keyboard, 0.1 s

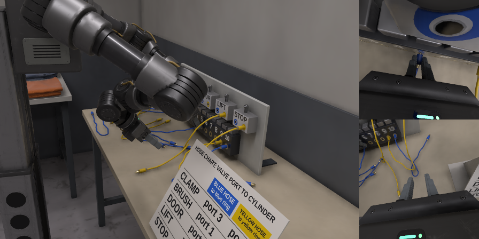R -65 491 1015, 64 71 30, 42 0 -91, 30. L 103 618 1475, 42 89 20, 42 1 -91, 13. Base. Camera 687, 1 37 93, 100 -3 0

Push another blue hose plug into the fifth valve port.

L> x13
